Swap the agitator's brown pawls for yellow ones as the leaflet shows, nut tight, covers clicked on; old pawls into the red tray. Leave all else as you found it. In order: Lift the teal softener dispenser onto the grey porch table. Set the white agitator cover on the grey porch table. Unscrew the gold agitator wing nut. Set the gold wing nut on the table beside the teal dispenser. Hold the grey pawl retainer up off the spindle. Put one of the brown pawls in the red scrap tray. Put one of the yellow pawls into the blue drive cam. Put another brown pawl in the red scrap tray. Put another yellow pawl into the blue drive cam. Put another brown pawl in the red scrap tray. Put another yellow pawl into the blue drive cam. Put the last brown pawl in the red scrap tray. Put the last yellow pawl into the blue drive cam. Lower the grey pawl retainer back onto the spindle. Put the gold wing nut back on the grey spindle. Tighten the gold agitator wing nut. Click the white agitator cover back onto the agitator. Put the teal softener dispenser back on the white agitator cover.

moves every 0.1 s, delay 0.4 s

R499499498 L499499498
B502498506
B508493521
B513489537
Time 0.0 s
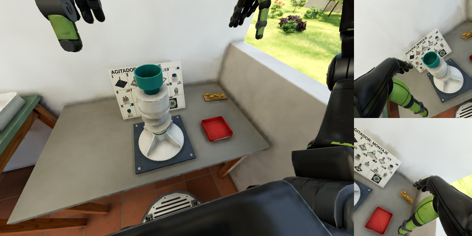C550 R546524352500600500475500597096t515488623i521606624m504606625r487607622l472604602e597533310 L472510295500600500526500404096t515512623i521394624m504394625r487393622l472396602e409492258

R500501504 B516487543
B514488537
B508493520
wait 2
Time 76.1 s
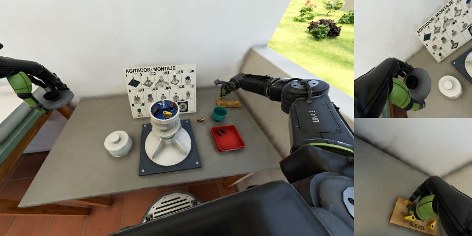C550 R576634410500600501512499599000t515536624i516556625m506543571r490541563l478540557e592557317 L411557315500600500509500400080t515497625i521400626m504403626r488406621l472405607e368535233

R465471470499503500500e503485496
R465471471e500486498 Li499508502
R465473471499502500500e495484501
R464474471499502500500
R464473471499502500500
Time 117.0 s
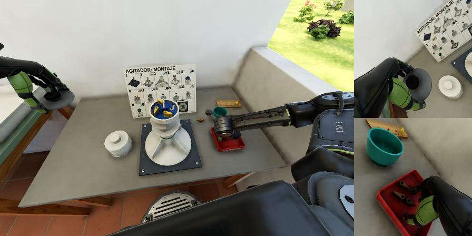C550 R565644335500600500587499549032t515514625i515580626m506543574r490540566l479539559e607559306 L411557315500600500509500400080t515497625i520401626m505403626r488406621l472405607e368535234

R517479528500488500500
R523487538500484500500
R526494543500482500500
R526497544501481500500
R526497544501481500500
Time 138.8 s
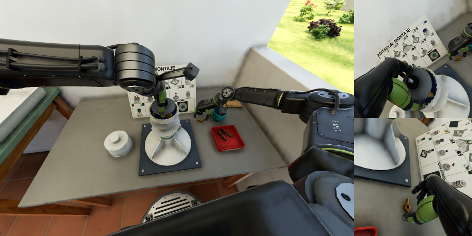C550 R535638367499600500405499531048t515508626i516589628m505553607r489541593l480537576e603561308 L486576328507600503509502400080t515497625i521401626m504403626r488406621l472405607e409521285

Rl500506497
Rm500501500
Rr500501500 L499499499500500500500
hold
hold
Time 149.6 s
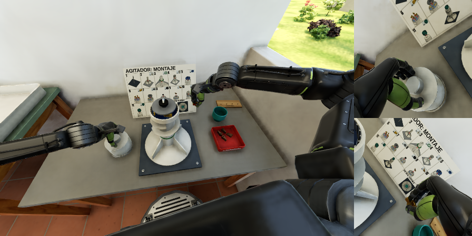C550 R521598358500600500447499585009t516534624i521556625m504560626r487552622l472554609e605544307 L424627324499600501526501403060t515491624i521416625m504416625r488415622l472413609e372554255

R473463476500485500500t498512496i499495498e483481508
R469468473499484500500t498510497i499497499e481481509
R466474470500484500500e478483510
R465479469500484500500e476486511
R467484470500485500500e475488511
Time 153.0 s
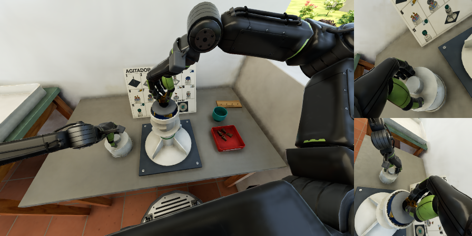C550 R486567328500600500406500535015t515531624i521559625m504562626r487555622l472556609e585528317 L425627324499600501526501403060t515491624i521416625m504416625r488415622l472413609e373554255

Rl501506499
Rl501505499
hold
R499499499
R492498499
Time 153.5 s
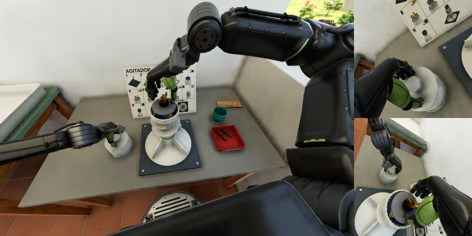C550 R487567328500600500406500535055t515512624i521582625m504581625r487583621l472581610e585528317 L424627324499600501526501403060t515491624i521416625m504416625r488415622l472413609e373554255

R484497498
R481497496
R481498497500501500500
R482498502e483494504
R485499507e485495503
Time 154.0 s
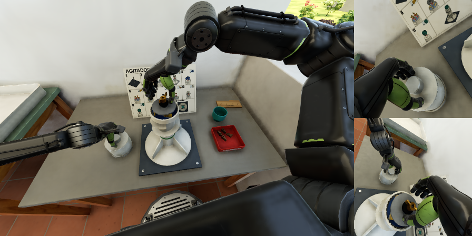C550 R484566328500600500406500535056t515511624i521582625m504582625r488583621l473585609e583528318 L424627324499600501526501403060t515491624i521416625m504416625r488415622l472413609e372554255

R490499512501501501500
R496498517t500505500
R504499518500501500500
R510499516500501500500t497506500
R516500512
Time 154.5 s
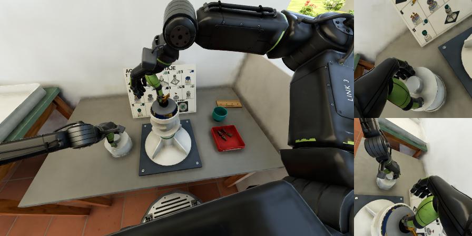C550 R474566329500600499407501536060t515508624i521582625m504582625r488583621l473585609e573524320 L425627324499600501526501403060t515491624i521416625m504416625r488415622l472413609e373554255

R521500506500501500500t495501500
R522500497500501500500t495499500
R519500489t495496500
R512500483
R505500480500501500500t498493500
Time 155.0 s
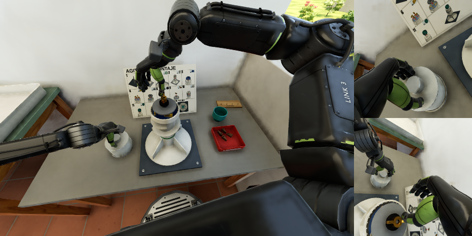C550 R478566337500600500408500538052t518516624i521582625m504582625r488583621l473585609e575527321 L425627324499600501526501403060t515491624i521416625m504416625r488415622l472413609e373554255

R496499481t500493500
R489499484500501500500t502494500e490491501
R484499490t504496500e485492503
R482498497500501500500t506499500e482494504
R482499504t506501500
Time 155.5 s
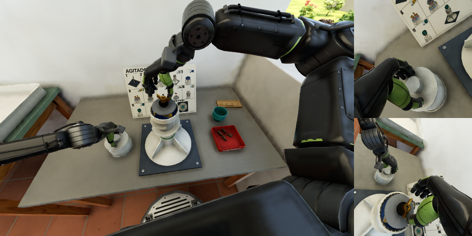C550 R484566331500600500408500540054t510513624i521582625m504582625r488583621l473585609e582527318 L424627324499600501526501403060t515491624i521416625m504416625r488415622l472413609e373554255

R485499511500501501500t506504500
R492500516t504506500
R499500518500501500500t502508500
R507499517501501500500t499508500
R514499514501501500500t497507500
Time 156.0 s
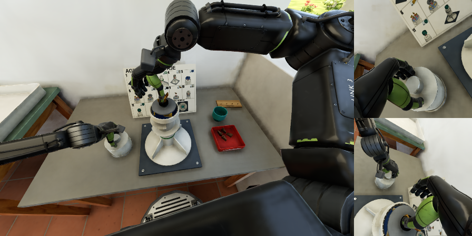C550 R475566329500600500409500541063t514505624i521582625m504582625r488583621l473585609e574524320 L424627324499600501526501403060t515491624i521416625m504416625r488415622l472413609e373554255

R519499508500501500500t495505500
R521500502500501500500t494502501
R519500494t493499501
R516500486500501500500t494496501e515497493
R509500481t495493500
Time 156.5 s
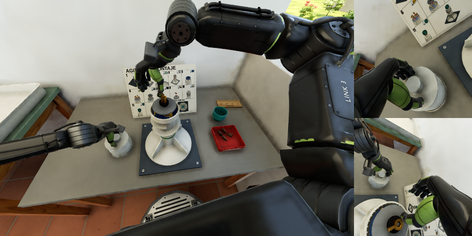C550 R477566338500600500410500543053t520514624i521582625m504582625r488583621l473585609e574526321 L425627324499600501526501403060t515491624i521416625m504416625r488415622l472413609e373554255

R502500479t498491500
R494500482500501500500t501492500
R487500486t504493500
R483500493t505496500
R482499500500501500500t507499500
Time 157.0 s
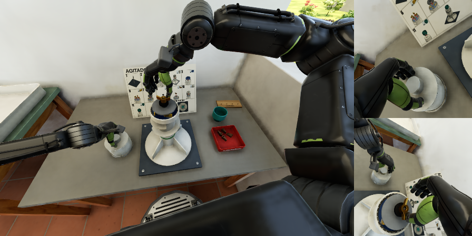C550 R484566332500600500410500544051t510516624i521582625m504582625r488583621l473585609e582526318 L425627324499600501526501403060t515491624i521416625m504416625r488415622l472413609e373554255

R484499508t506502500
R488499513t506505500
R495499517500501501500t503507500
R503498518t501508500e501501500
R511499515501501500500t498509500
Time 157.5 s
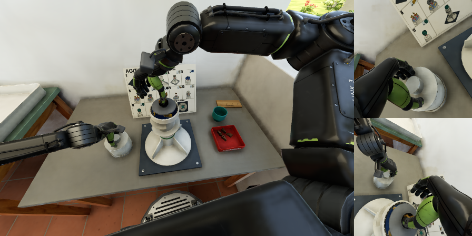C550 R476567329500600500411500546063t513504624i521582625m504582625r488583621l473585609e575524320 L424627324499600501526501403060t515491624i521416625m504416625r488415622l472413609e373554255

R517499511501501500500t496507500
R521499504500501500500t494505500
R521500497500501500500t493501500
R518500489t493497500
R513500483t495494501
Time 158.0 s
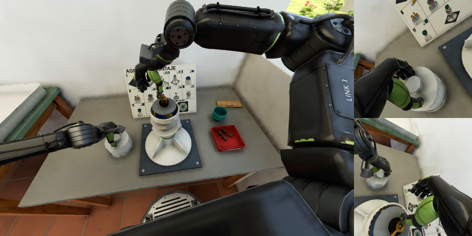C550 R476567337500600500412500547055t521513624i521582625m504582625r488583621l473585609e574525321 L425627324499600501526501403060t515491624i521416625m504416625r488415622l472413609e373554255

R505500481500501500500t497492501
R497500481t500491501
R489499484t502492500
R484499489500501500500t504494500
R482499497t506497500e482493504
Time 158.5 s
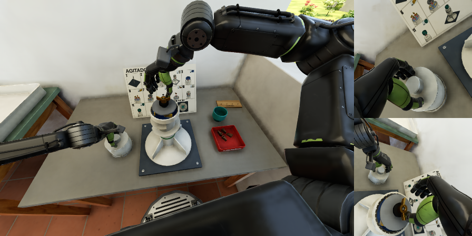C550 R484567333499600500413499549050t511517624i521582625m504582625r488583621l473585609e582526318 L425627324499600501526501403060t515491624i521416625m504416625r488415622l472413609e373554255

R482499505500501500500t507500500e482494504
R486499511t506503500
R492499515t505506500
R500499518500501501500t502508500
R507499517t500509500
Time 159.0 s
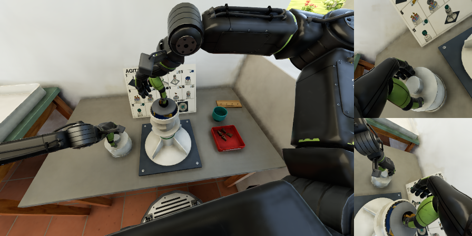C550 R477567329500600500413500550062t512505624i521582625m504582625r488583621l473585609e576523319 L424627324499600501526501403060t515491624i521416625m504416625r488415622l472413609e373554255

R514500513501501500500t497508500
R519500508501501500500t495506500
R521500501500501500500t494503500
R520500494500501500500t493500500
R515500487t494496500
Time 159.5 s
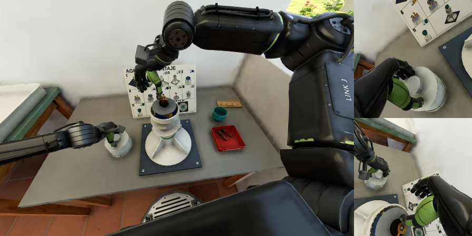C550 R476567337499600500414500551057t521511624i521582625m504582625r488583621l473585609e573525321 L425627324499600501526501403060t515491624i521416625m504416625r488415622l472413609e373554255

R509500481t495494500
R502500480500501500500t498492501e501493496
R494499481t501491501
R487499485t503492501
R484499491500501500500t505495500
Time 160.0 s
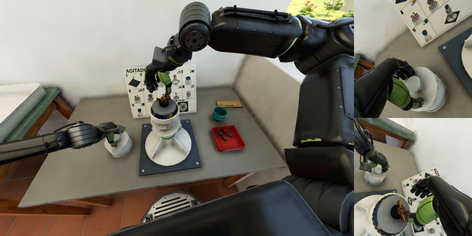C550 R484567335499600500415499553048t513519624i521582625m504582625r488583621l473585609e581526318 L425627324499600501526501403060t515491624i521416625m504416625r488415622l472413609e373554255

R489499496t506498500
R498499498t506501500
R513499496t505504500
R524498493t504505500
R519498495t500504500
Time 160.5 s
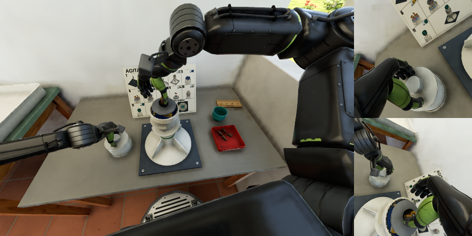C550 R479567328499600500416499554061t511506624i521582625m504582625r488583621l473585609e577522318 L424627324499600501526501403060t515491624i521416625m504416625r488415622l472413609e373554255

R508499498
hold
hold
Rt499505500i500495500m500495500r500495500l500494500
hold
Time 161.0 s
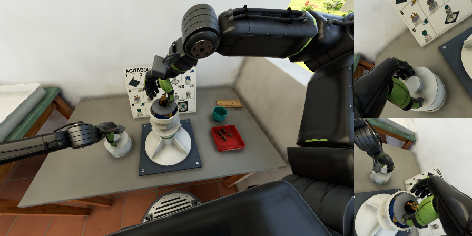C550 R485567327499600500416499555057t516510624i521582625m504582625r488583621l473585609e582524316 L424627324499600501526501403060t515491624i521416625m504416625r488415622l472413609e372554255

Ri500495500m500495500r500495500l500495500
Rt500504500i500495500m500495500r500495500l500494500
Rt500504500i500495500m500495500r500495500l500494500
Rt500504500i500495500m500495500r500495500l500495500
Rt500504500i500495500m500495500r500496500l500495500
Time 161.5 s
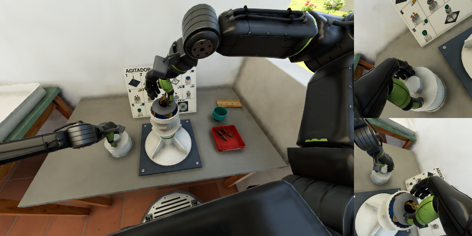C550 R485567327499600500416499555048t515515624i521578625m504578625r488579621l473579609e583524316 L425627324499600501526501403060t515491624i521416625m504416625r488415622l472413609e373554255

Rt500504500i500496500m500495500r500496500l500495500
Rt500504500i500496500m500495500r500496500l500495500
Rt500504500i500496500m500495500r500496500l500495500
Rt500505500i500496500m500495500r500496500l500495500
Rt500505500i500495500m500495500r500496500l500495500
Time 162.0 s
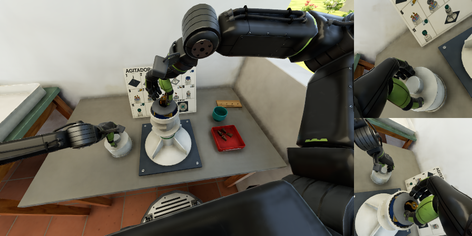C550 R485567327499600500416499555035t515520624i521571625m504571625r488572621l472571609e583524316 L425627324499600501526501403060t515491624i521416625m504416625r488415622l472413609e373554255

Rt500505500i500495500m499495500r500496500l500495500
Rt500505500i500495500m499495500r500496500l500495500
Rt500505500i500495500m499500500r500496500l500495500
Rt500505500i500495500m500501500r500496500l500495500
Rt500505500i500495500r500496500l500495500
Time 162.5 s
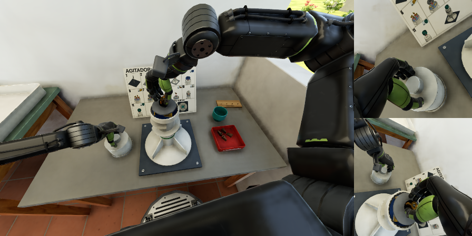C550 R485567327499600500416499555022t515527624i521564625m504563625r488566621l472564609e583524316 L425627324499600501526501403060t515491624i521416625m504416625r488415622l472413609e373554255

Rt500505500i500495500r500496500l501495500
Rt499500500i500495500r500496500
Ri500495500r500501500
Rt500508498i499497499m500497499r500499499l500501500
Rt502522492i499492496m501494498r500497499
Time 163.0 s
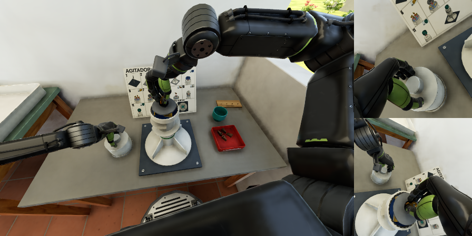C550 R485567327499600500416499555011t515533625i521557625m504563626r488560621l472556609e583524316 L425627324499600501526501403060t515491624i521416625m504416625r488415622l472413609e373554255

Rt504534485i499486493m501490496r500496499
Rt503526489i499489495m501491497
Rt502523491r500497499
R499498499500508500500t502523490
R499498500500523500500t502524489i499488494m500491496
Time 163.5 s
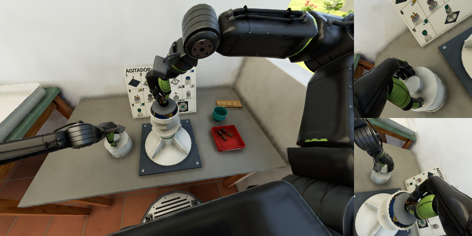C550 R485567327499600500416499555005t515537624i521551625m504562625r488559621l473554609e583524316 L424627324499600501526501403060t515491624i521416625m504416625r488415622l472413609e373554255

R499498501500533500500t503526488i500487493r500497499e479475497
R499498501500537500500t503527487i500485493m500490495
R499498502500537500500t503530485i499484492m501489495r501496499
R499498502500536500500t503531484
R500498502500537500500r501495498e464480495
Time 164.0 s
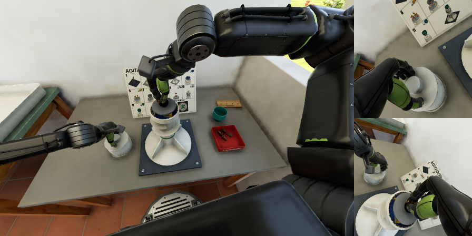C550 R485567327499600500431499572004t515538624i520552625m504562626r487558621l473555609e580521316 L424627324499600501526501403060t515491624i521416625m504416625r488415622l472413609e373554255

R501498502500537500500i498484492
R502498502500533499500
R502498502500527500500
R502497501500522500500
R502497501500520500500
